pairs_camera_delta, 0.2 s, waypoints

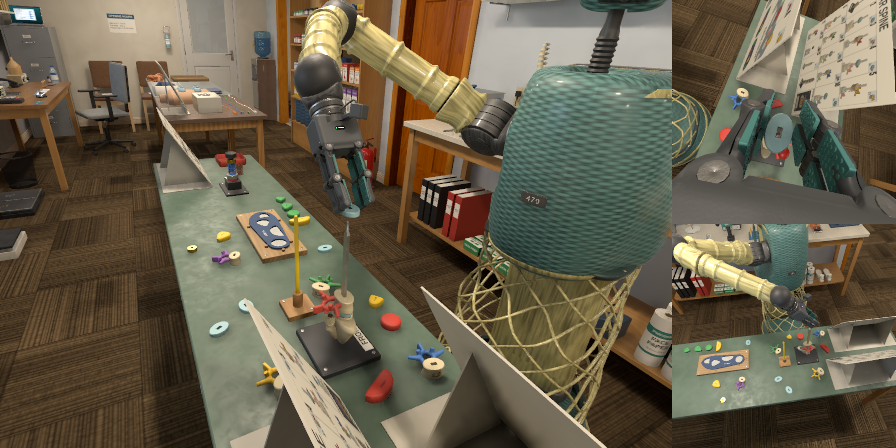R 27 -44 653, 26 95 -18, -89 17 -42, 32. Base. Camera 1316, 3 -90 -44

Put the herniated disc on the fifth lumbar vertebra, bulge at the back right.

position x=-1 y=+9 z=+3 rotation rx=-0.2 ry=+0.0 rz=+0.1 grip=-10 | base forward=+0 left=+0 turn_left=+0.0
